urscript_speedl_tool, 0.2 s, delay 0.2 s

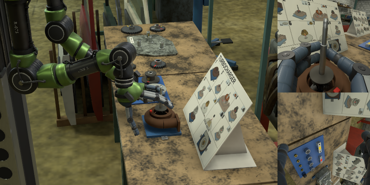R 28 807 1309, 64 76 -11, 77 -63 13, 126, tips 0 -75 146, 12 74 147, -12 74 147. L 65 895 1604, 82 0 -57, -57 1 -82, 6, tips 0 11 145, 12 -12 146, -12 -12 146. Base. Camera 1028, -1 48 88, 100 2 0

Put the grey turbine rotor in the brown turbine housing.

speedl(in_tool([0.000, 0.000, 0.000, 0.00, 0.00, 0.00]), a=5) # right
rq_move(0) # right
set_thumb([0.000, 0.000, 0.000]) # right
set_index([0.000, 0.000, 0.000]) # right
set_middle([0.000, 0.000, 0.000]) # right
speedl(in_tool([-0.005, -0.001, -0.002, 0.00, 0.00, 0.00]), a=5) # left
rq_move(255) # left
set_thumb([0.000, 0.000, 0.000]) # left
set_index([0.000, 0.000, 0.000]) # left
set_middle([0.000, 0.000, 0.000]) # left
set_base([0.000, 0.000, 0.00])
